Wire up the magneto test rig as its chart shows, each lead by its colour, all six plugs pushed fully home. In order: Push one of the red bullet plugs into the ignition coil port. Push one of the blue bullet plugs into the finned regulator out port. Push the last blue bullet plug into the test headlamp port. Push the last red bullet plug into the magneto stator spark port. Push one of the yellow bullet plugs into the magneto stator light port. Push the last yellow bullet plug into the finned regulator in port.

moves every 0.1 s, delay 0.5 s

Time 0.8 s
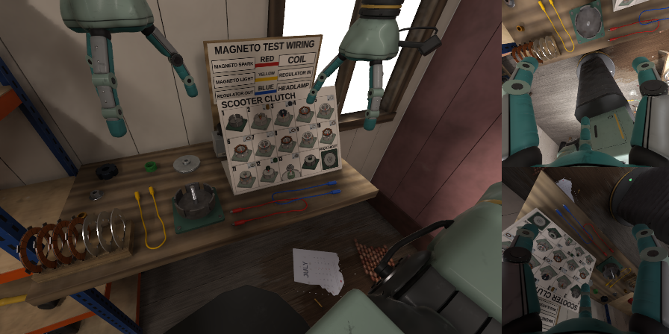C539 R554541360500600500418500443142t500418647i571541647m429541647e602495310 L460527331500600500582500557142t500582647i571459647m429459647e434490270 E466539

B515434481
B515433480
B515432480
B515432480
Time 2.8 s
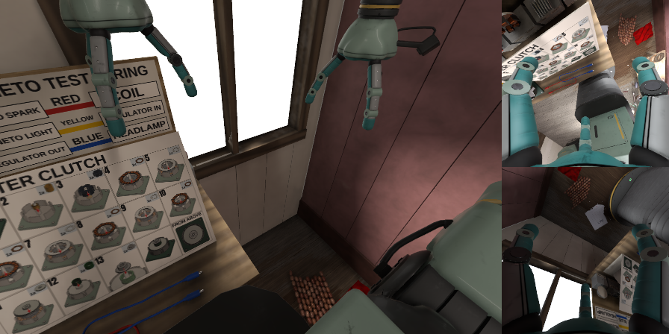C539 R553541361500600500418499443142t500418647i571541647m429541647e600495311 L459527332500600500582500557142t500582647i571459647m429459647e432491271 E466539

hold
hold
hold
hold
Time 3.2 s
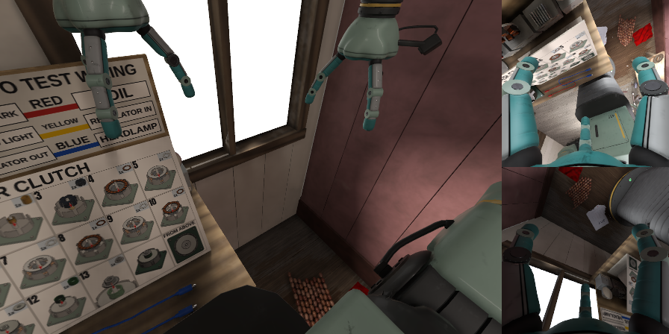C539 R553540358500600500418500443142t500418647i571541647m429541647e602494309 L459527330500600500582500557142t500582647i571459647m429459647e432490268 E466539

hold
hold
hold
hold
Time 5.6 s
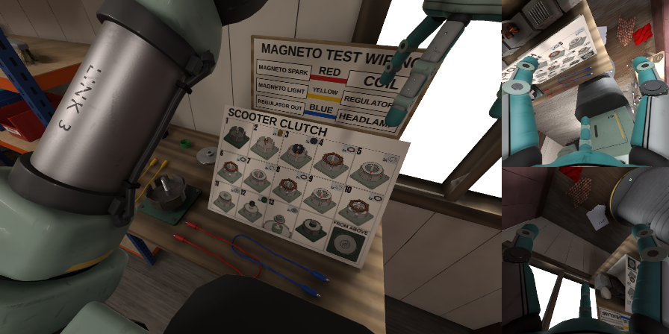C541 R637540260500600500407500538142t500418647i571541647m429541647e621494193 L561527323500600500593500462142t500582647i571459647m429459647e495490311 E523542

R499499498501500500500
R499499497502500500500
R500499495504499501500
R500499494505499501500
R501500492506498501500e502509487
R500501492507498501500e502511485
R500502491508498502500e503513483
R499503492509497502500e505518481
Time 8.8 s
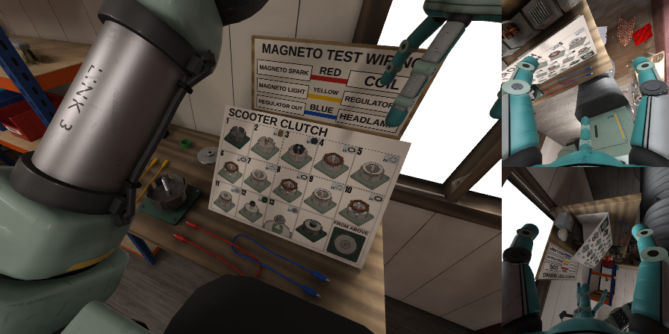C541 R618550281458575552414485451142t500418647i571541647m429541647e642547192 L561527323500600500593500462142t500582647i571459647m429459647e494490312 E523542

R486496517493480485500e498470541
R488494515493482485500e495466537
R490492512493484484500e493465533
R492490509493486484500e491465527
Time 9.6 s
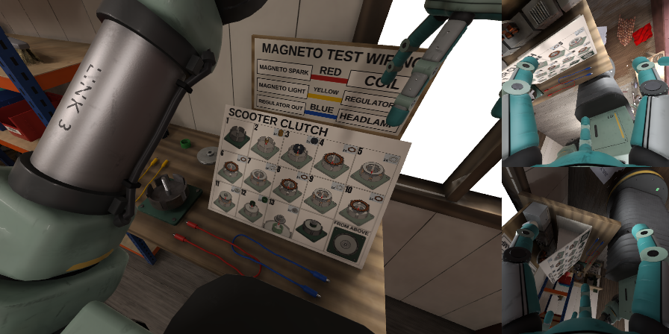C541 R610551293465591522442497419142t500418647i571541647m429541647e643533221 L561527323500600500593500462142t500582647i571459647m429459647e495489311 E523542

R501485499494494487500e486469510
R501485498495495488500e486471508
R502486498495496490500e487474506
R501487497496497491500
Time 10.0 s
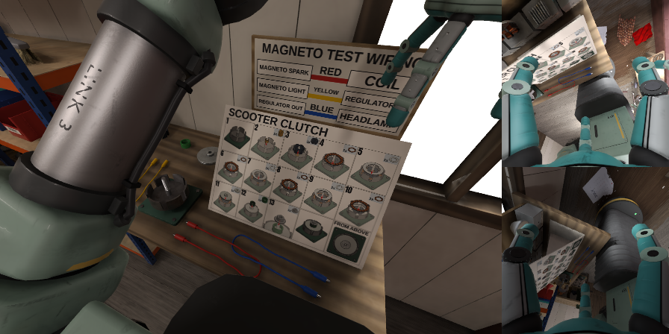C541 R609548294479597511453500412142t500418647i571541647m429541647e639521227 L561527323500600500593500462142t500582647i571459647m429459647e495489311 E523542

R501488497497498493500
R501490497498499494500 L498499499
R501492498498499496500
R500494498499500497500
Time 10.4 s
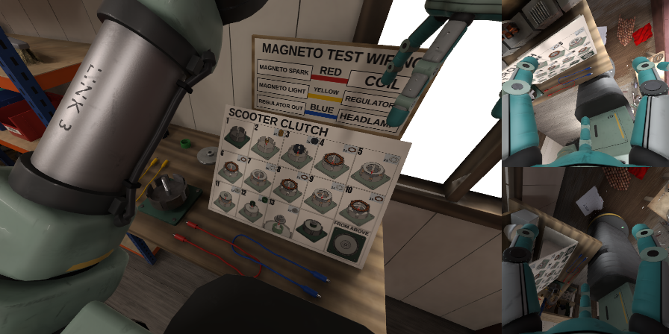C541 R610544294491600504459500409142t500418647i571541647m429541647e635511229 L561527323500600500593500462142t500582647i571459647m429459647e495489311 E523542

R499496499499500498500
hold
hold
hold
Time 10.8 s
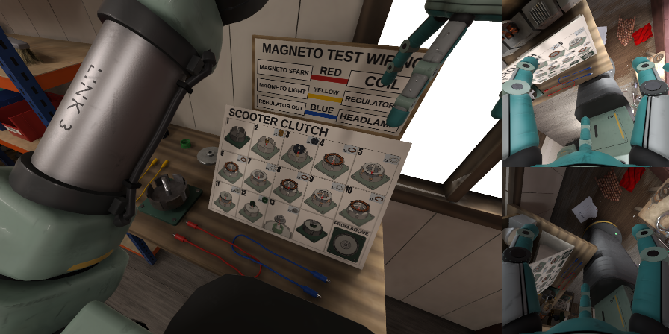C541 R611541293498600501460500408142t500418647i571541647m429541647e633506230 L561527323500600500593500462142t500582647i571459647m429459647e495489311 E523542

hold
R498498499
R497497498
hold
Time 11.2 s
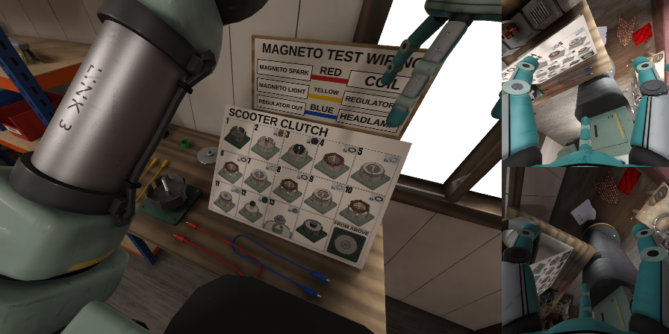C541 R612540293500600500460500408142t500418647i571541647m429541647e632505230 L561527323500600500593500462142t500582647i571459647m429459647e495489311 E523542

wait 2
L496499499500499500500
L483500500500493500500
R496499501t500504500i497498500m503498500 L467500501500486500500
R485499508t500505500i496498500m504498500 L448501503500475499500
R470499518t500508500i493496500m507496500 L434501503500467499500
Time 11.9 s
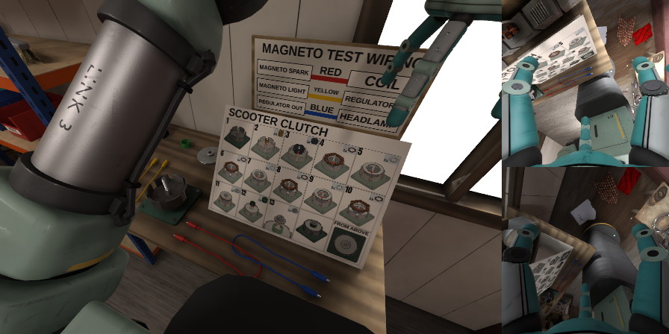C541 R611540293500600500460500408142t500418647i571541647m429541647e632505230 L561527323500600500593500462142t500582647i571459647m429459647e495489311 E523542

R457499527t500511500i490495500m510495500 L426502504500460500500
R448499533t500506501i497498501m503498501 L423502504500456500500
R445499536t500511502i484491503m516491503 L423503504499452500500
R444499537t500500499i496498499m504498499 L425504503499449500500
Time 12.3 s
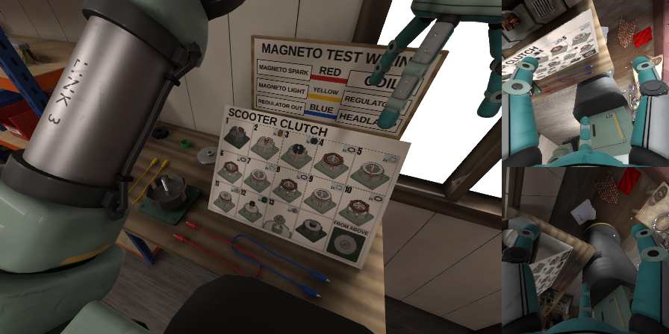C541 R610540293500600500460500408141t500421647i568539647m432539647e631505231 L553527323500600500597500474142t500582647i571459647m429459647e486488316 E523542

R444499536t500506499i493496499m507496499 L426506504499447501500
R443499536t500505499i497498498m503498498 L427508505500447501500
R443500536t500508500i493495499m507495499 L428511507500446501500
R443500537t500508499i491495499m509495499 L430513508500446500500
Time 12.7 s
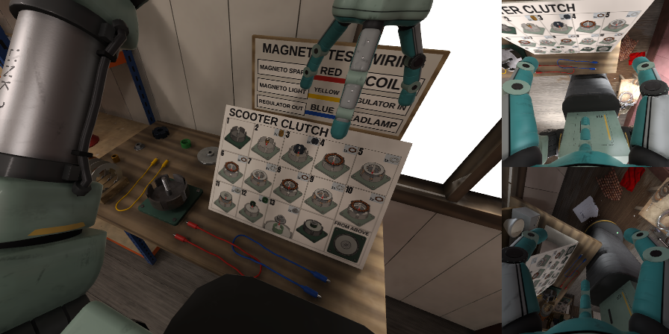C541 R596540303500600500460500408123t500431648i560535648m440535648e627503243 L530528324501600500598499521142t500582647i571459647m429459647e462488323 E523542

R444500538t500509500i491495500m509495500 L431515509499446500500e438525500
R444500537t500508500i490494500m510494500 L432516509499446500500
R445500537t500507500i489494500m511494500 L433519510499446501500
R445500536t500506500i490494500m510494500 L434521510500446501500
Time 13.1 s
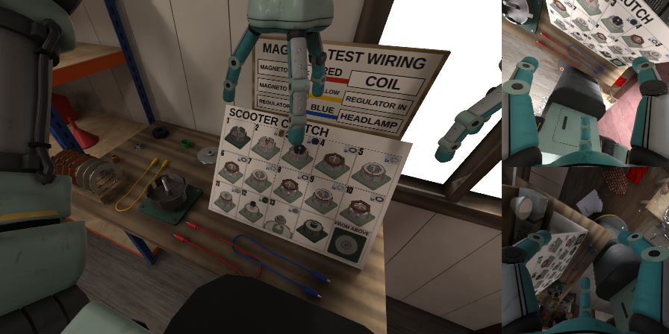C541 R578540315500600499460500408104t500439647i551530647m449530647e617500260 L507531326501600501570499572142t500582647i571459647m429459647e439492325 E523542

R445500536t500507500i490494500m510494500 L434523511500447501500
R445500536t500511500i496497500m504497500 L434525512500447501500
R448502539501499500500t500512500i495497500m505497500 L434527513500448501500
R453505542t500512500i496498500m504498500 L434528513500448501500
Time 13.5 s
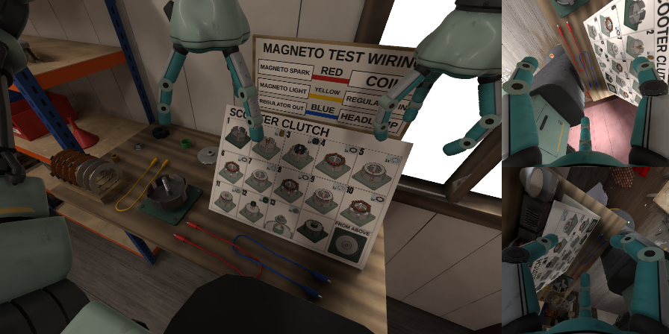C541 R558540329500600499460500408077t500449647i538522647m462522647e603499274 L482537330501600500509500600142t500582647i571459647m429459647e418500324 E523542

R464512546t500507499i488493497m512493497 L433527512500451501500
R476517547t500503500i498499500m502499500 L433526512500453501500
R489519541t500501500 L435524512500458500500
R499517532 L441522511500463500500
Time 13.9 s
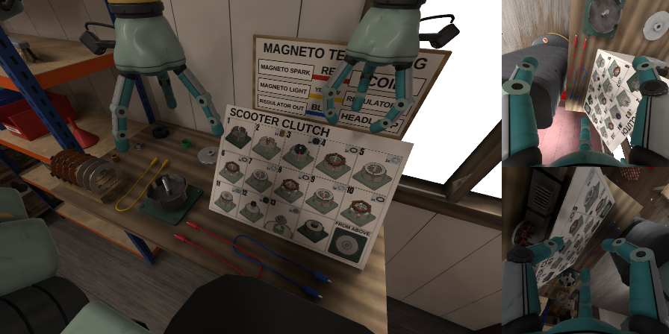C541 R541541341500600499461500408058t500461647i531518647m469518647e584499285 L461546334501600500451500587142t500582647i571459647m429459647e400511319 E523542

R503511519t500501500 L451518508500472501500
R504505508 L464513505500480501500
L479507503500489501500
L490502501
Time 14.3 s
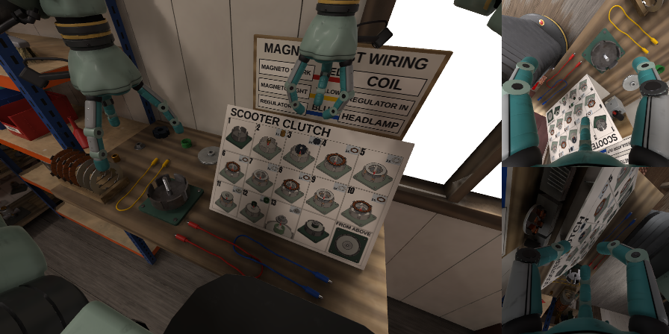C541 R533545355500600499461499408047t500466647i526515646m474515646e564504294 L442553338501600500417500556142t500582647i571459647m429459647e385524310 E523542

L497499500500498501500
hold
hold
hold
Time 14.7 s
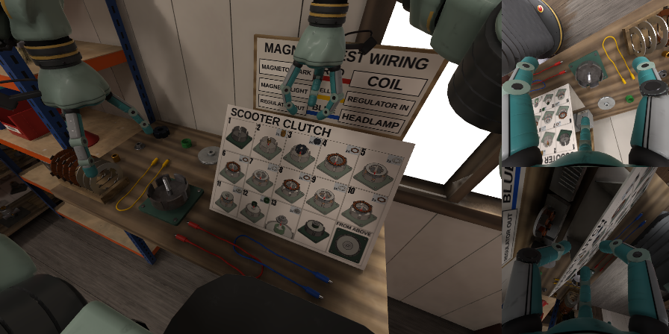C541 R533548360500600500461500408050t500467647i528516647m472516647e559508296 L428559341501600500405501531142t500582647i571459647m429459647e378533303 E523542

hold
hold
R502499496 L501497497
R503500495 L501496496
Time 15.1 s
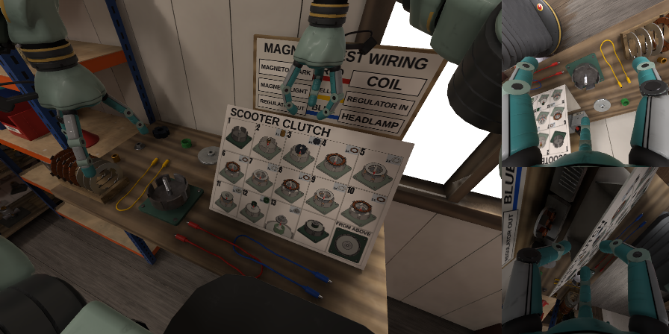C541 R533548360500600500461500408050t500467647i528516647m472516647e559508297 L427559341500600500404500529142t500582647i571459647m429459647e378533303 E523542

hold
hold
hold
hold
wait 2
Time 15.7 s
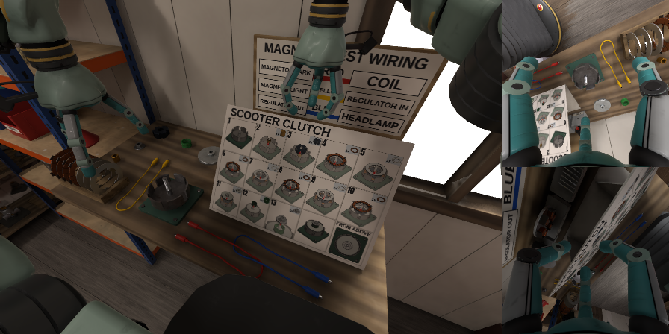C541 R534548360500600500461500408050t500467647i528516647m472516647e560508296 L427559341500600500404500529142t500582647i571459647m429459647e378533303 E523542

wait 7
R502507500
R503516502
R504525502
R503528501
R502528499
R501524498t500504500i496498500m504498500
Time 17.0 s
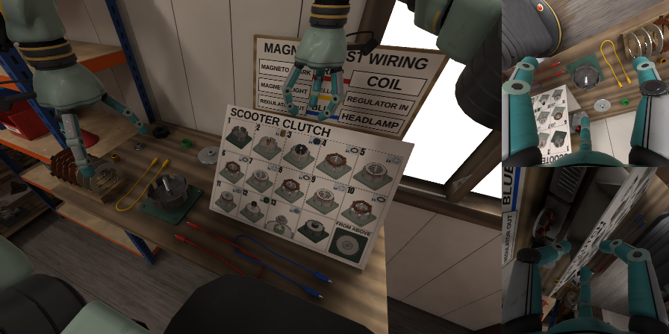C541 R534549360500600500461500408050t500467647i528516647m472516647e561508296 L427559341500600500404500529142t500582647i571459647m429459647e378533303 E523542

R500516496t500505500
R500508496t500505500m504497500
R500503496t500505500i496496500m504497500 L500499499
Rt500505500i496496500m504497500
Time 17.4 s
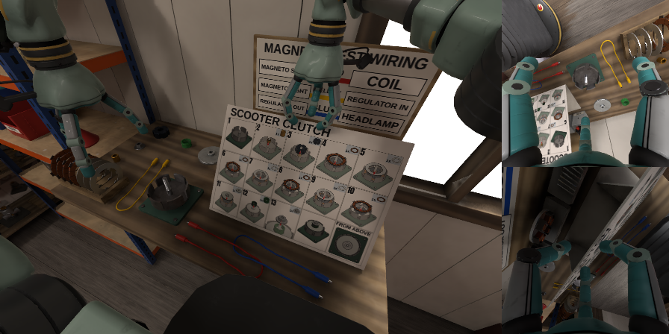C541 R535557361500600500461500408050t500467647i528517647m472516647e565512298 L427559341500600500404500529142t500582647i571459647m429459647e378533303 E523542

Rt500505500i496496500m505497500
Rt500505500i495496500m505497500
Rt500505500i495496500m505497500
Rt500505500i495496499m505496499
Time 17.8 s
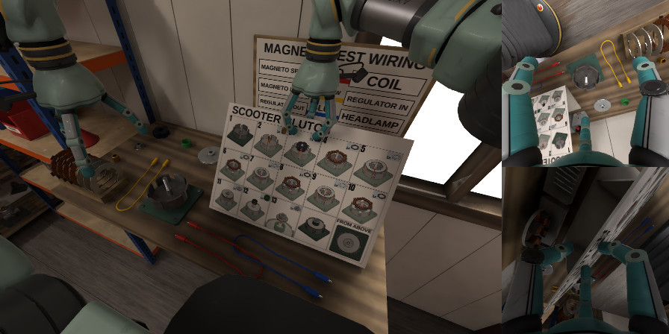C541 R535561361500600500461500408041t500472647i525515647m475515647e568514299 L427559341500600500404500529142t500582647i571459647m429459647e378533303 E523542

Rt500505500i494496499m505496499
R500497496t500505500i494496499m505496499
R497494490t500505500
R494490483t500505500i496497500m504497500
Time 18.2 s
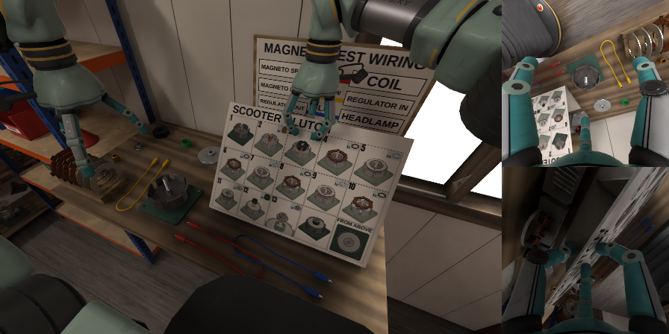C541 R534562360500600500461500408028t500479647i520512647m481512647e568514299 L427559341500600500404500529142t500582647i571459647m429459647e378533303 E523542

R492487477t500505500i496497500m504497500
R490485473t500500499i496497500m504498500
R489485470t500499500i495497500m504498500
R489486469i495497500m504497500
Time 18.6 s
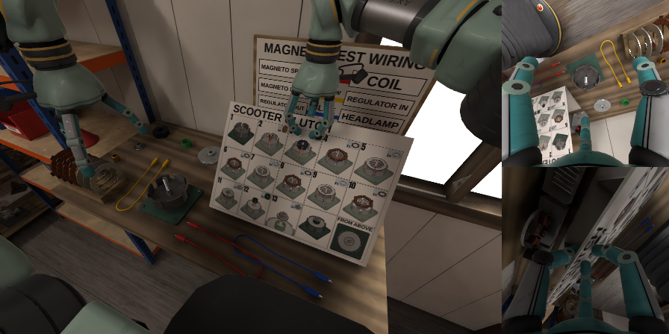C541 R534561360500600500461500408017t500485647i515509647m485509646e568514298 L427559341500600500404500529142t500582647i571459647m429459647e378533303 E523542

R489488469i495497500m504498500
R488488470i495497500m504497500
R488487471i496497500m505497500
R489484473t500505498i495497497m504498498
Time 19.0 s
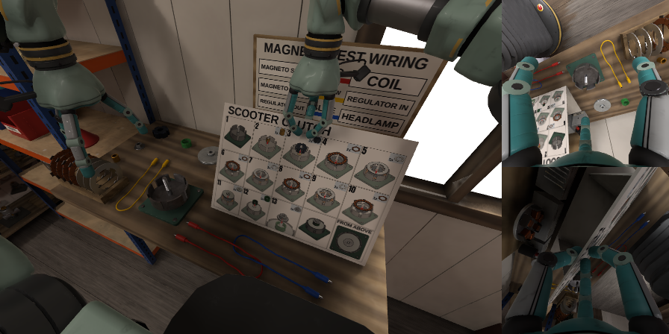C541 R531557351500600500461500408009t500485647i510506647m490506647e573510296 L427559341500600500404500529142t500582647i571459647m429459647e378533303 E523542

R491479476t500516492i483490487m517491488
R493474479t500525485i472484474m528485475
R494472483t500528482i468482469m531483470
R499473485i469483470
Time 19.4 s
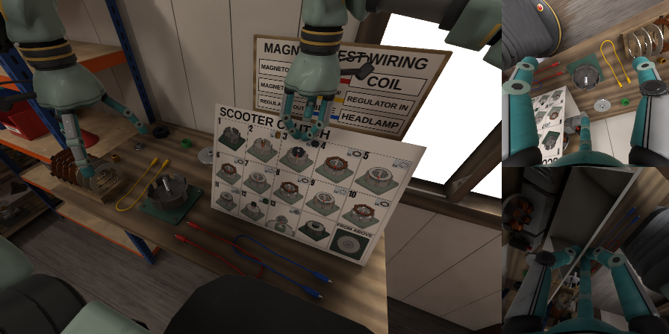C541 R527554343500600501461501408005t500485647i506503648m492504647e576506293 L427559341500600500404500529142t500582647i571459647m429459647e378533303 E523542

R507481486i469483470m531483471
R518490485
R529497483
R538499480
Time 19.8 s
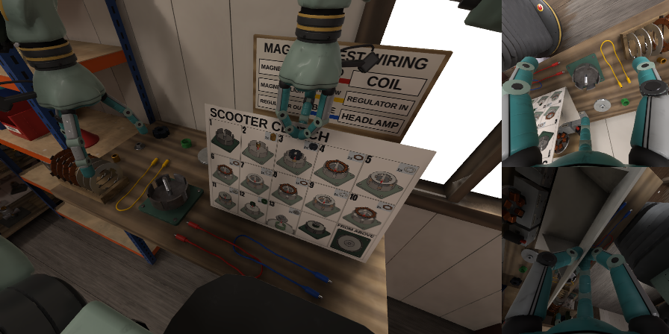C541 R524547336500600500461500408000t500488646i505502646m495502645e576502290 L427559341500600500404500529142t500582647i571459647m429459647e378533303 E523542

R546499476e544505483
R552499473e548505479
R556499470
R559498468
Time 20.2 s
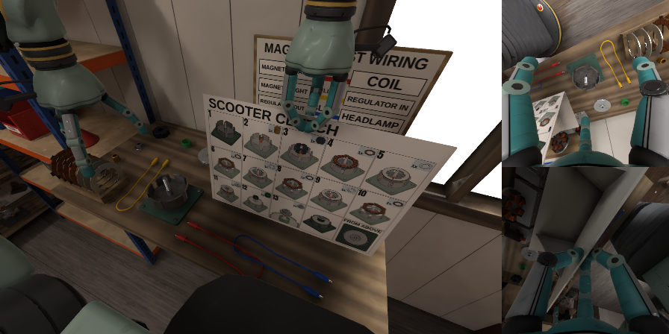C541 R528543332500600500461500408000t500489646i505502646m495502645e581499287 L427559341500600500404500529142t500582647i571459647m429459647e378533303 E523542

R560498468
R560498467
R561498467
R561498467
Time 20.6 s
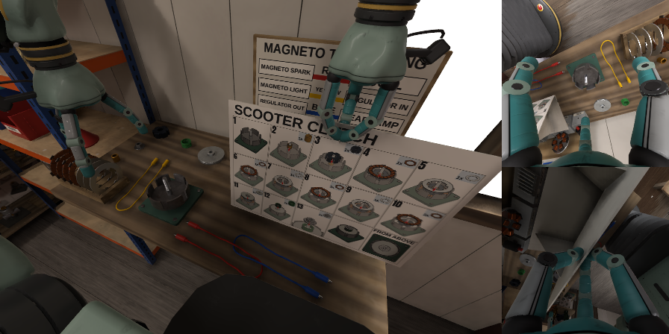C541 R544543325500600500461500408000t500489646i505502646m495502645e596500280 L427559341500600500404500529142t500582647i571459647m429459647e378533303 E523542

R561498467
R560498467 L504501497500499500500t500493500i494503500m506503500
R560497467 L513508495500495500500t500488500i489506500m511506500
R560497467 L525517493500489500500t500488500i490506500m510506500
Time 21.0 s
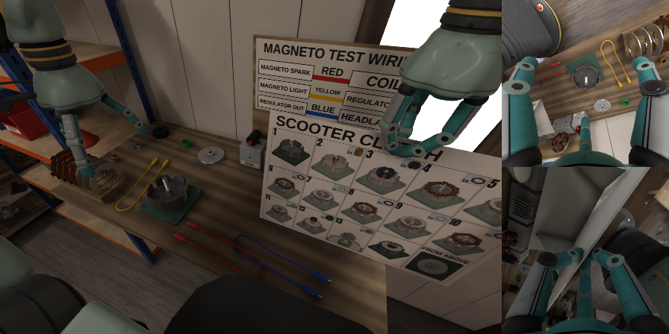C541 R563543315500600500461500408000t500489646i504502646m495502645e612501267 L427559341500600500404500529142t500582647i571459647m429459647e377533303 E523542

R560497468 L537526491501482500500t500491500i491506500m509506500
R560498468 L545531489501477500500t500494500i491506500m509506500
R560498468 L550534487500473500500t500495500i490506500m510506500
R560498468 L551536486500470499500t500495500i490505500m510505500e520498526
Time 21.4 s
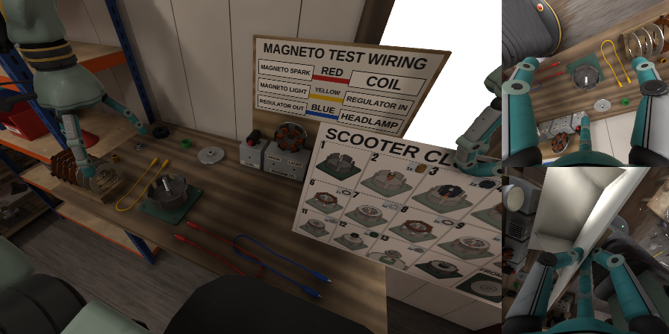C541 R583543305500600500461500408000t500489646i504502646m495502645e625503251 L428560341500600500404500528135t500576647i566462647m434462647e378534304 E523542

R560498468 L551538486500469499500t500494500i490505500m510505500e523497528
R560498468 L549540487500468499500t500493500i490505500m510505500
R560498468 L545544488500469499500t500492500i490506500m510506500
R555498470 L538544489500472499500t500491499i490506496m510506496
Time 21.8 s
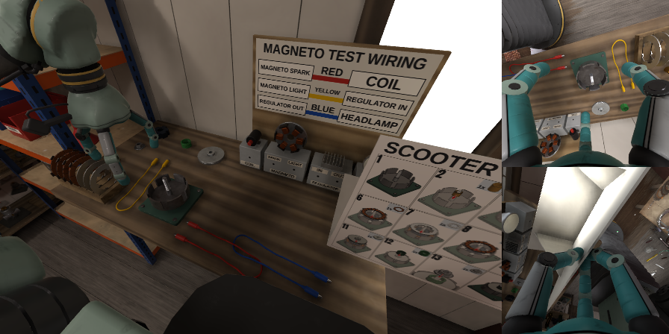C541 R602543295500600500461500408000t500489646i504502646m495502645e632506235 L440569338499600500400499506110t500565647i554469647m446469647e381535310 E523542

R545498475 L527537492500479499500t500491500i490506492m510506492
R534498481 L517529495500485499500t500491500i490506489m510506489e515521517
R527497485 L510522497500489499500t500490498i490506489m510506489e510533514
R524497486 L507521498501491499500t500488493i490506493m510506493e510548514
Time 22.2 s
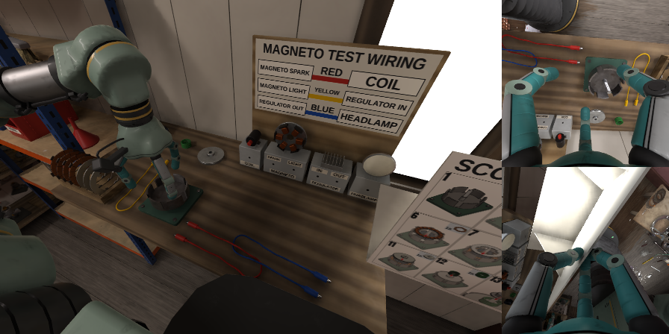C541 R624543284499600500461500408000t500489646i504502646m495502645e636509221 L458584334499600500405499468085t500556647i541476647m459476647e389534319 E523542

R529497484e500501495 L506522498500492499500t500488489i491505496m509505496e510553512
R537498481e500501488 L505524498500493499500t500488488i492505499m508505499e509551508
R543498478500501500500 L503522498500494500500t500489492i495503499m505503499e508539505
R543498478 L501514498t500492496i495503500m505503500e504524502
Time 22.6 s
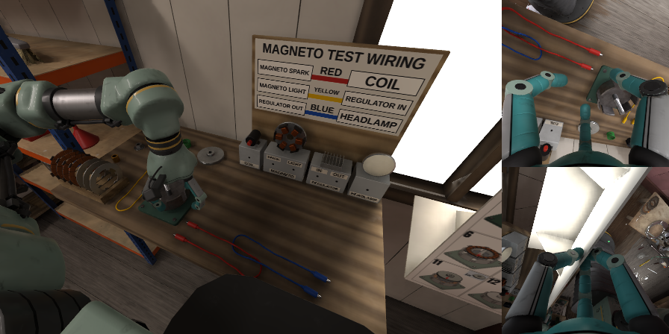C541 R635543279499600500461500408000t500489646i504502646m495502645e636511214 L464593333499600500412499453060t500546646i530483636m470483636e394540326 E523542

R537498480e501504493 Lt500494499
R530497483500500499500 Lt500495500
R520497488 Lt500495500
R511498493 Lt500498500
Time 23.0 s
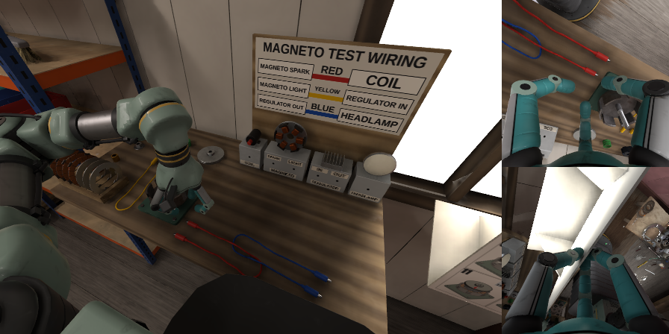C541 R648543273499600500461500408000t500489646i504502646m495502645e636511209 L466601332500600500417500445034t500529633i520489633m480489633e397556329 E523542

Lt500496498i496502497m504502497
Lt500497500i499500500m501500500
Lt500497499i497502498m503502498
R498497499 Lt500496498i494503497m506503497
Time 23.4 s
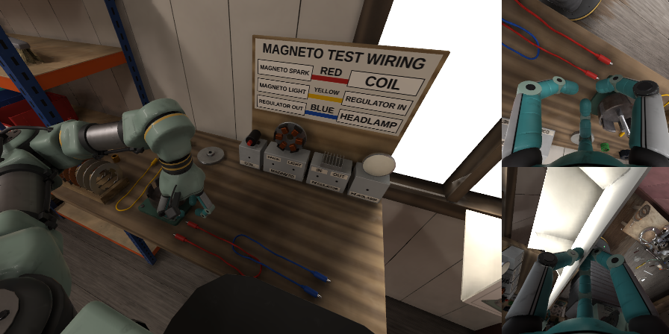C541 R658543268499600500460500408000t500489646i504502646m495502645e637513207 L466603332500600500417500444026t500524633i517490633m483490633e397559329 E523542

Lt500499501i501499501m499499501
Lt500500501
R498497500
R497496501 L498500500
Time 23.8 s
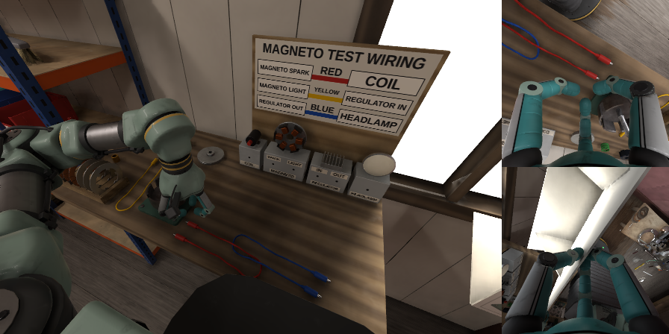C541 R659543267500600500460500408000t500489646i504502646m495502645e637512207 L466603332500600500417500444021t500520632i515491632m485491632e397559329 E523542

hold
Lm499500500
hold
R498498499
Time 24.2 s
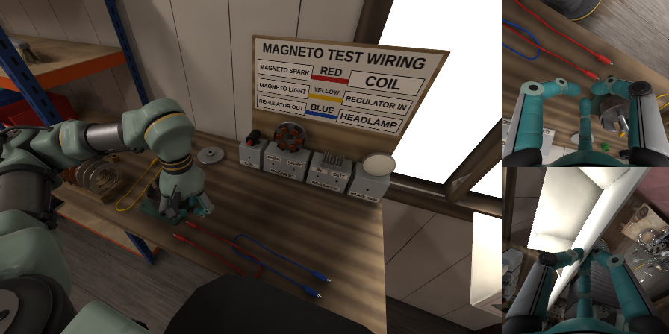C541 R659543268500600500460500408000t500489646i504502646m495502645e637512207 L466603332500600500417500444021t500519632i516491632m484490632e397559329 E523542

hold
hold
L499509500498500500500
L499520500496500501500
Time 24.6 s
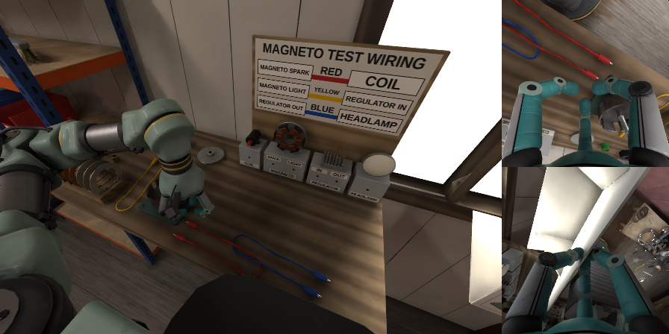C541 R658543268500600500460500408000t500489646i504502646m495502645e637512207 L466603332500600500417500444022t500519632i516490633m484490633e397559329 E523542

L499532501494499503500
L500537502493499503500
L500539501494499503500
L500537500496499502500
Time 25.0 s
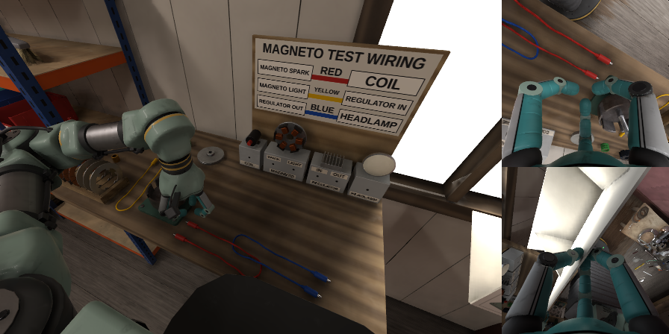C541 R658543268500600500460500408000t500489646i504502646m495502645e637512207 L466603332500600500417500444022t500519632i516490633m483490633e397559329 E523542

L500530499
L500522499
L499512499500500500500
hold
